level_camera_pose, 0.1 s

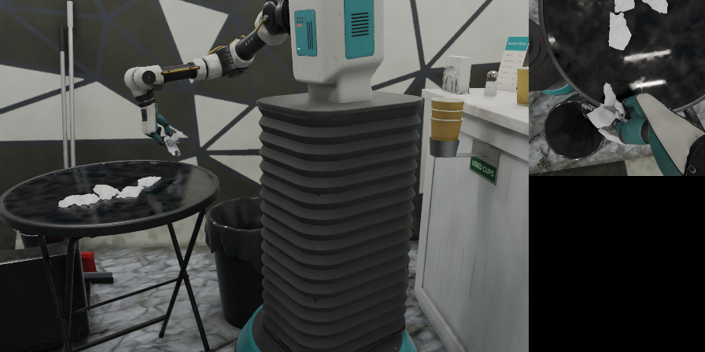R -318 333 1573, 62 63 48, -37 77 -53, 0, tips 22 60 115, 23 73 125, 5 35 119, -10 43 56, -22 42 51. Base. Camera 1119, 0 29 96, 100 1 0
R421583643562563548463577447000t500500500i500500500m500500500r500500500l500500500 B500500500

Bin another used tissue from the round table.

R430588651566553553473582450000t497505497i500498500m500498499
